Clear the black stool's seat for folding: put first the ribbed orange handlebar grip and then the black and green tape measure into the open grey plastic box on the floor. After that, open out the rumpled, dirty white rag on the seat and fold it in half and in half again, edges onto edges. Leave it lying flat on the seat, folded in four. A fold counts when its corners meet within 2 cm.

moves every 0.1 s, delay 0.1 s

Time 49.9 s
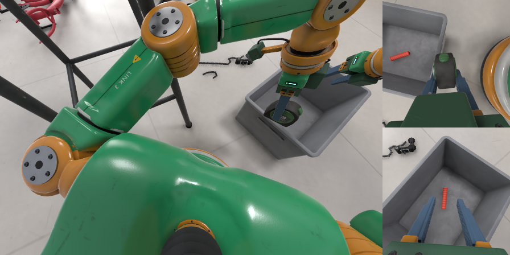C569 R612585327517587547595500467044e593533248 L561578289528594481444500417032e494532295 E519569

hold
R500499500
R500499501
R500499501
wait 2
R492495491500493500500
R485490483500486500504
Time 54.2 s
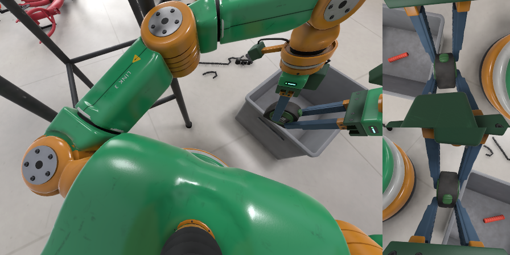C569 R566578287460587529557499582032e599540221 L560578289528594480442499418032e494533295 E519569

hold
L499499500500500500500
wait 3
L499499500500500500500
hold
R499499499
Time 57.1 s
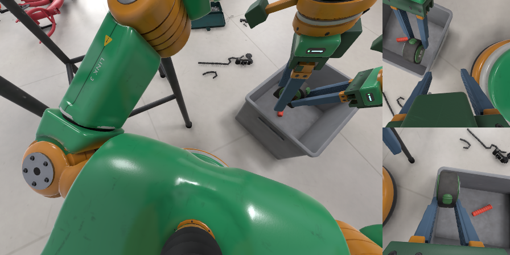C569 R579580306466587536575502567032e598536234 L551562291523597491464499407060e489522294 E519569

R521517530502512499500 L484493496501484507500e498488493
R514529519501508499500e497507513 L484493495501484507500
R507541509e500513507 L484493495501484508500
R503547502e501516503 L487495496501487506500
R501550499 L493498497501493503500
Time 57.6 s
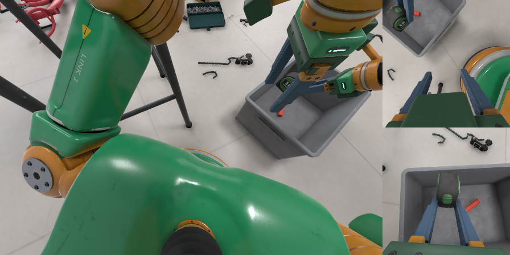C569 R589593320474587542586500552032e596539244 L543558289511599500495501400060e488516290 E519569

R500550499
R500550499
R500549499 L499500500
R500544499501500499500
R500538498
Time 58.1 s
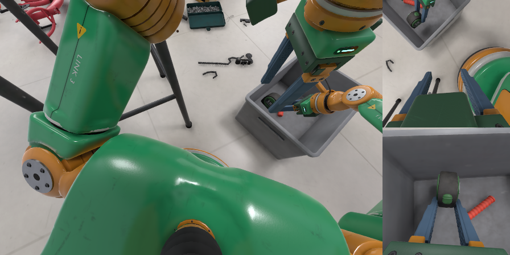C569 R589621320474587543586501551032e595551248 L541557288508600502501502400060e488514289 E519569

R500531498
R500522499
R500510500
hold
hold
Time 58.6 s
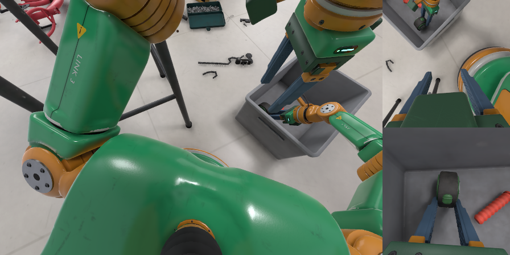C569 R589636320475587543586500551032e592560251 L541557289508600502501501400060e488515289 E519569

hold
hold
hold
R500497500 L500500501
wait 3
R499500500
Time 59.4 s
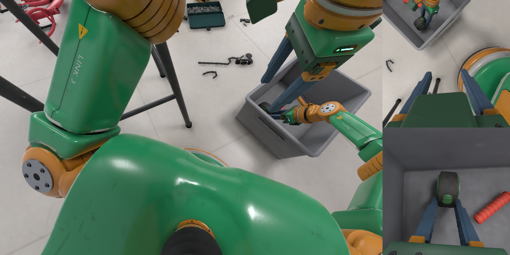C569 R589635320475587543586500551032e592559251 L541557289508600501501501400060e488515289 E519569

R499501500
R500502500
R500503500
R500503500
R500503499
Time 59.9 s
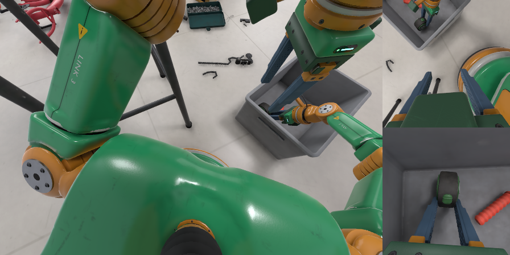C569 R589637320475587543586500551032e591560252 L541557289508600501501501400060e488515289 E519569

R500503499
R500503500
R500503500
R500503500
R500500500
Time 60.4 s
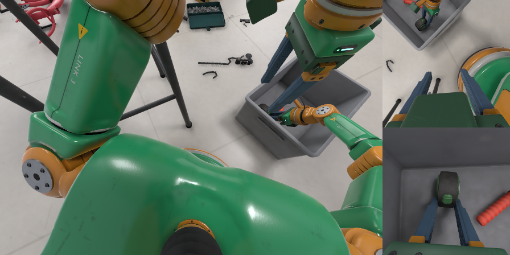C569 R589639321475586543586500551032e590562252 L541557289508600502501502400060e488515290 E519569

hold
hold
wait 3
R500500499500500500520
hold
hold
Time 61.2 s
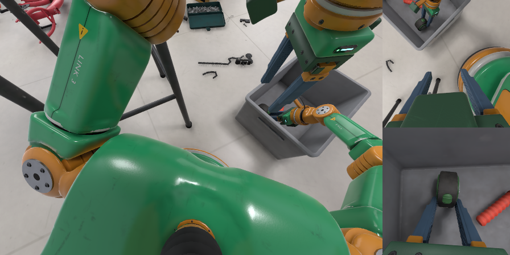C569 R589639320475587543586500551046e590562252 L541557289508600501501501400060e488515290 E519569

hold
hold
R500491500
R500480500
R499467500
R499456500
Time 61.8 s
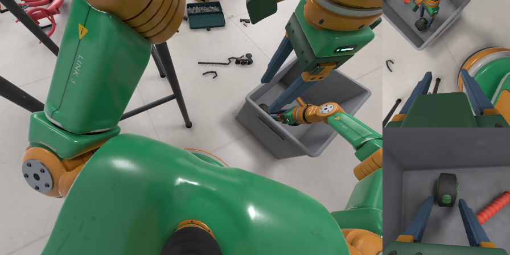C569 R589635320475587543586499551052e592559251 L541557289508600501501501400060e488515289 E519569

R499450500
R499449500
R499449500
R499449500
R499449500
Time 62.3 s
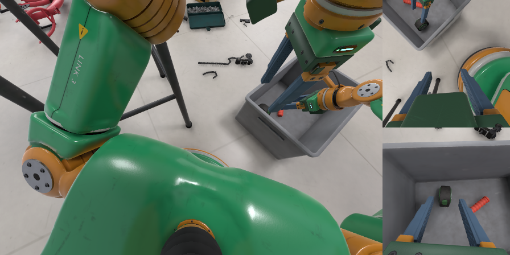C569 R589609320475587544586499551052e596546245 L541557289508600501501501400060e488515290 E519569

R499452500
R499456500
R498458501
R498470500
R499486500
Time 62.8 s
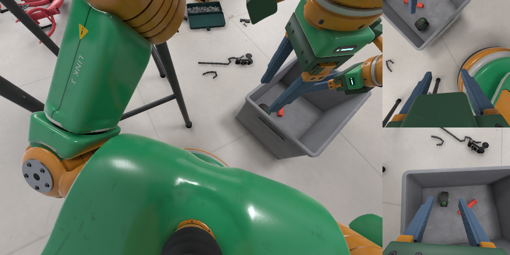C569 R589584320475587543586499551052e596537244 L541557289508600501501501400060e488515290 E519569

hold
hold
R499499500
hold
hold
R499500500
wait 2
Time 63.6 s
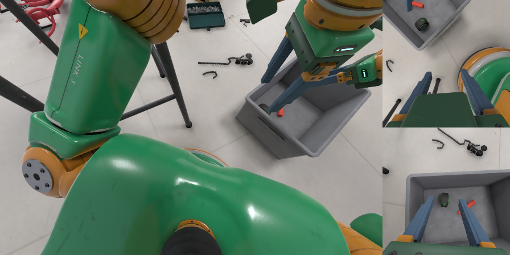C569 R589580320475587543586499551052e595535245 L541557289508600502501501400060e488515290 E519569

hold
E510492
E535473
E566451
E589434
E590433
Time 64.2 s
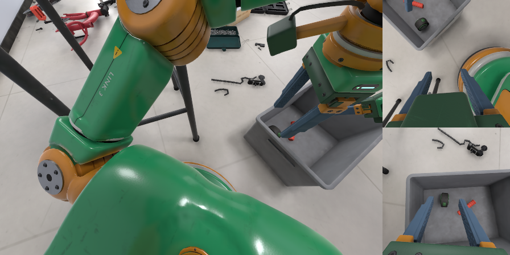C562 R602582302482587547593499536052e595537226 L550559279508600500484501401060e498517289 E529561

E569448
hold
hold
hold
hold
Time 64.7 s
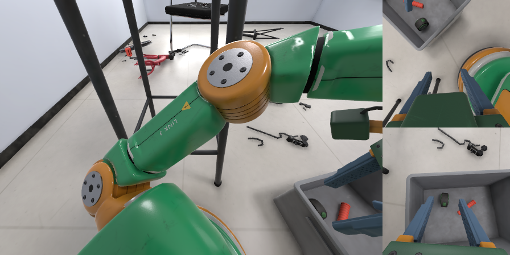C549 R617586266497587550600499508052e589541196 L561563260508600498456501410060e513521284 E546549

hold
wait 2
R500498500e499495500 L499498500
R500493500e499490500 L499493500e500494500
R499486500e500486500 L500486500e501487500
R499480500e500481500 L500480500e501481499
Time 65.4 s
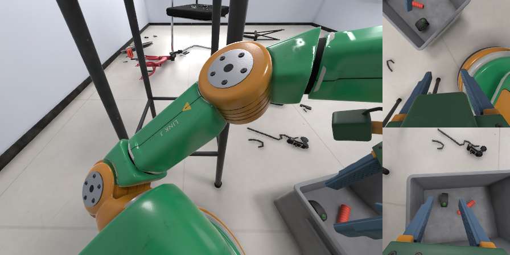C549 R617586266497587550600499507052e589541196 L561563259508600498456501410060e514521284 E546549

R499475500e500478501 L499475500e500478497
R500474500e500478501 L499475500e500479497
R500477500e500479501 L500477500e501480498
R499479500e500479501 L500479500e501479500
R499479500e500479500 L499479500e500479500
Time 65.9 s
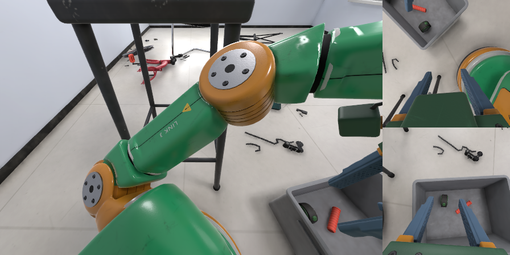C549 R617585266497587550600499507052e589541196 L561561259508600498456501410060e514521283 E546549

R499479500e500480500 L499480500e500480500
R499479500e500480501 L499480500e500480500
R500480500e500480501 L499480500e501480500
R500479500e500480501 L499479500e501480500
R499481500e500481500 L499482500e501481501
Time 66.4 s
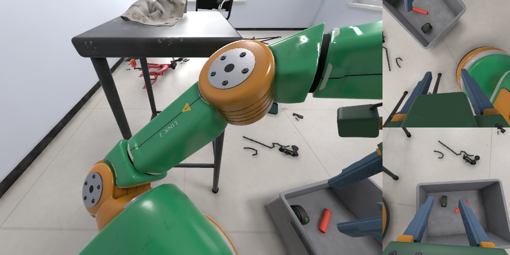C549 R617585266497587550600499507052e589541196 L561561259508600498456501410060e513521283 E546549

R499487500e501484499 L499488500e501483503
Re501491501 L499495500
hold
hold
R499498500
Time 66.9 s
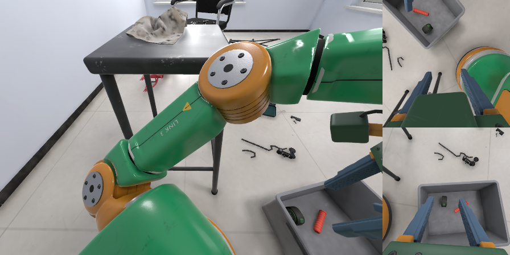C549 R617587266497587550600500507052e589540196 L561563259508600498456501410060e513521284 E546549

hold
hold
R499497499 L500497500
R499494499e500496500 L499494500e501496499
R500490500e501492501 L499491500e501491501
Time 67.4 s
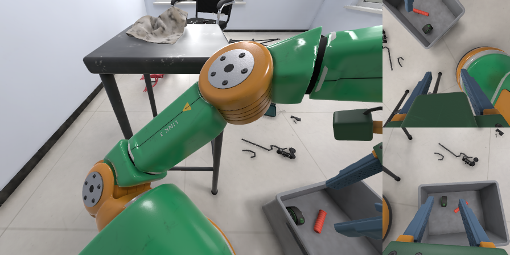C549 R617586266497587550600499507052e589540195 L561562259508600498456501410060e513521283 E546549

R500487500e501488501 L499488500e501487501
R499484500e500484501 L499484500e501484500
R499480500e500480501 L499480500e501481499
R499477500e500479501 L499477500e501479498
R499474500e500478501 L499475500e501478497
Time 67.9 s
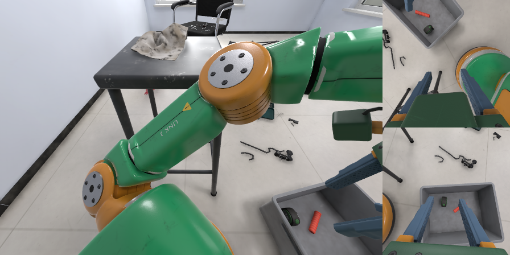C549 R617586266497587550600499507052e589542195 L561563259508600498456501410060e513522284 E546549

R499474500e500478502 L499475500e501478497
R499476500e500479502 L499477500e501479498
R499479500e500479501 L499479500e501480499
R499480500e500480501 L499480500e501481499
R499481500e500481501 L499481500e501481500
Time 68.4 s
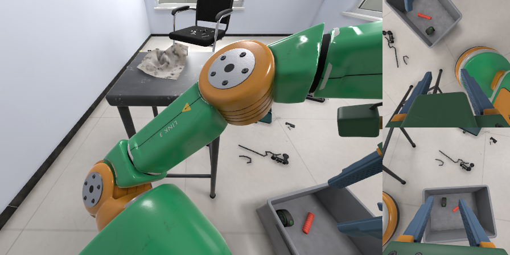C549 R617585266497587550600499507052e589541196 L561561259508600498456501410060e513521283 E546549

R499480500e500481501 L499480500e501481500
R499480500e500481501 L499480500e501480500
R499479500e500480501 L499480500e501480499
R499480500e500480501 L499481500e501481499
R499480500e500481501 L499481500e501481500
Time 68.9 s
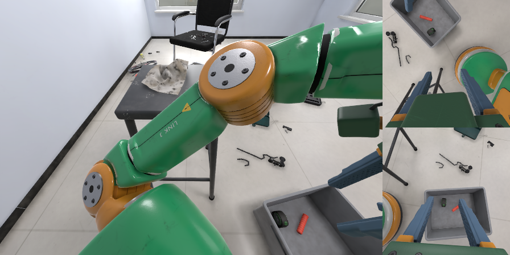C549 R617585266497587550600499507052e589541196 L561561259508600498456501410060e513521283 E546549

R499481500e500481501 L499481500e501481500
R499478500e500480501 L499479500e501480499
R499478500e500480501 L499479500e501480499
R499480500e500481501 L499480500e501480500
R499479500e500480501 L499479500e500480500
